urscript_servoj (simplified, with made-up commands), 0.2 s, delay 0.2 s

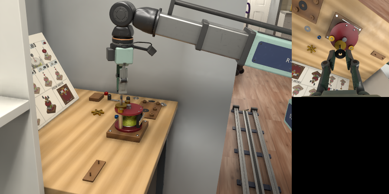R joints 2 101 106 106 1 -101 156, 710 -15 153, 1 1 -100, -39 92 0, 26. Torso joints 620. Base. Camera 557 847 466, 8 -93 -36, -99 -10 4
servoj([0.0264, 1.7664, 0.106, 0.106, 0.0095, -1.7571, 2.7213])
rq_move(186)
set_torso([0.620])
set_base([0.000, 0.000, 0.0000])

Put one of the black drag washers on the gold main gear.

servoj([0.0265, 1.7501, 0.105, 0.105, 0.0095, -1.7408, 2.7211])
rq_move(201)
set_base([0.000, 0.000, 0.0002])
